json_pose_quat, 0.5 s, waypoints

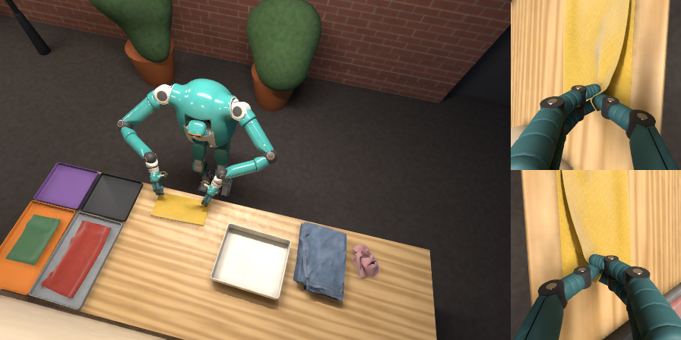R 517 -139 857, 58 34 -74, 79 0 61, 0, tips 0 -4 146, 12 0 146, -12 5 147. L 516 145 858, 58 -34 -74, -79 0 -62, 0, tips 0 4 145, 12 -2 146, -12 -5 147. Base. Camera 1102 514 2483, -48 -6 -87, -23 97 5
{"right": {"position": [0.517, -0.139, 0.857], "rotation": [0.111, 0.619, 0.698, 0.341], "gripper": 0.000, "thumb": [0.000, -0.004, 0.146], "index": [0.012, 0.000, 0.146], "middle": [-0.012, 0.005, 0.147]}, "left": {"position": [0.516, 0.145, 0.858], "rotation": [0.113, -0.618, 0.698, -0.343], "gripper": 0.000, "thumb": [0.000, 0.004, 0.145], "index": [0.012, -0.002, 0.146], "middle": [-0.012, -0.005, 0.147]}, "base": [0.000, 0.000, 0.000]}

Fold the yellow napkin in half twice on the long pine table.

{"right": {"position": [0.507, -0.140, 0.834], "thumb": [0.000, 0.023, 0.128], "index": [0.012, -0.018, 0.135], "middle": [-0.012, -0.018, 0.135]}, "left": {"position": [0.505, 0.145, 0.835], "thumb": [0.000, -0.022, 0.129], "index": [0.012, 0.018, 0.135], "middle": [-0.012, 0.018, 0.135]}}
